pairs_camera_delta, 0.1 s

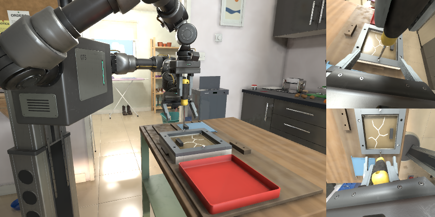R 82 -62 730, 0 97 23, -87 11 -47, 32. L 78 32 770, 23 77 -59, -96 6 -29, 110. Base. Camera 1216, 0 -97 -23

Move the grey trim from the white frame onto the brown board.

R: position x=+1 y=+1 z=+0 rotation rx=-0.1 ry=+30.1 rz=+7.2 grip=-32 | L: position x=+0 y=+0 z=+0 | base forward=+0 left=+0 turn_left=+0.0
